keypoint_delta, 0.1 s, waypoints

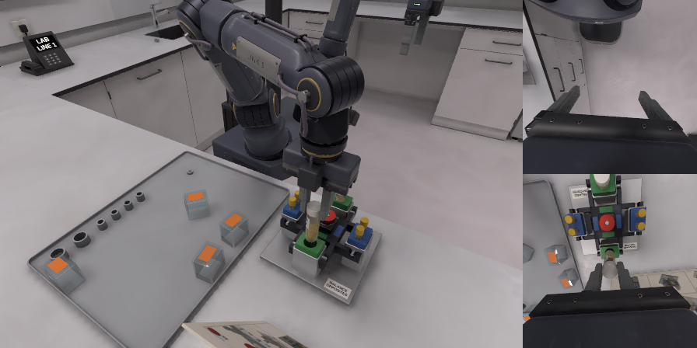R 85 381 381, 0 100 0, 83 0 -56, 26. L 411 246 877, 0 100 0, 63 0 78, 110. Base. Camera 1471, -2 62 78, 100 2 0

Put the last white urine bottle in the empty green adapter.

R500520500504500497496500503 L500500500500500500500500500 B500500500
